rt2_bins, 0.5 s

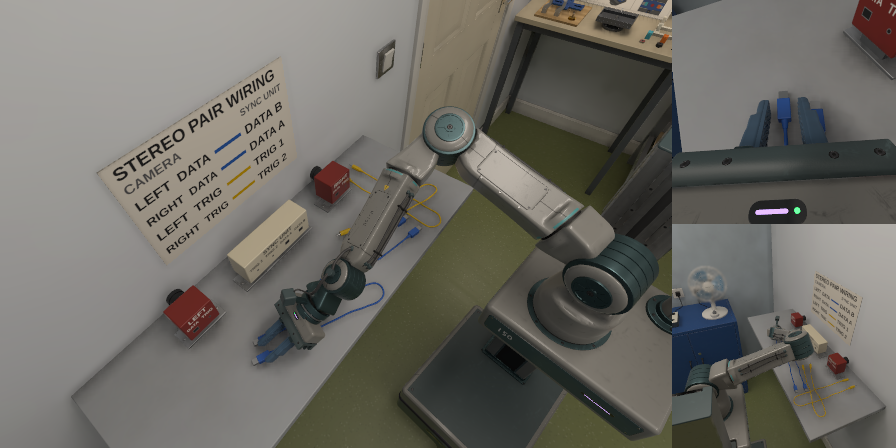R 562 -395 31, 81 -20 -55, -25 -97 -1, 29. Base. Camera 630 -76 821, -40 -46 -80, -72 70 -4

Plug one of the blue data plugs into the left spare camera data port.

0 133 127 116 128 128 128 188 128 128 128
